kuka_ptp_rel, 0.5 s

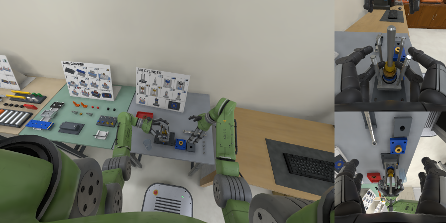R joints -1 -26 74 62 153 137 -43, 457 -88 179, 0 41 -91, -100 0 0, 126, tips 18 -74 147, 18 74 147, -18 74 147, -18 -74 147. L joints 17 -7 38 51 115 -130 34, 459 78 120, 0 -94 -34, -100 0 0, 72, tips 18 44 147, 18 -44 147, -18 -18 147, -18 18 147. Torso joints 809. Base. Camera 105 11 826, 58 8 -81, 14 -99 0

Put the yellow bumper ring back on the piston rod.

L: PTP_REL {A1 0.10, A2 0.61, A3 -0.87, A4 -0.64, A5 -0.50, A6 0.43, A7 -1.17}
L: GRIP(72.3)
